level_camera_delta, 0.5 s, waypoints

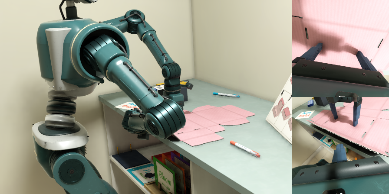R -13 517 1460, 32 50 81, 93 0 -37, 0. L 77 524 1592, 0 100 0, 32 0 -95, 110. Base. Camera 1338, -2 25 97, 100 8 0

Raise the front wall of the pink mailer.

R513496503500500500501 L498506500499500501501 B500500500
